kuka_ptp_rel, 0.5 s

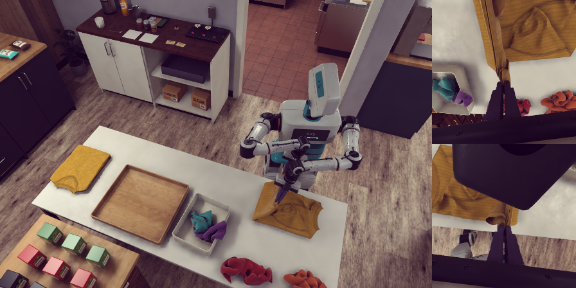R joints 105 27 -88 132 106 -100 121, 279 -121 241, 5 -20 -98, -29 -94 18, 4. L joints 99 -9 -90 71 88 -76 -114, 477 -182 242, 23 -24 -94, 29 94 -17, 4. Torso joints 401. Base. Camera 1312 -467 1721, -64 -4 -77, -6 100 -1

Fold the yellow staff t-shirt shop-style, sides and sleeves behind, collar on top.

R: PTP_REL {A1 0.08, A2 2.32, A3 0.17, A4 1.79, A5 0.63, A6 0.12, A7 1.64}
R: GRIP(0.9)
L: PTP_REL {A1 -0.32, A2 -2.80, A3 0.50, A4 -2.54, A5 0.07, A6 0.02, A7 -1.62}
L: GRIP(1.3)
SET_base({forward 0.0, left 0.0, turn_left 1.63})
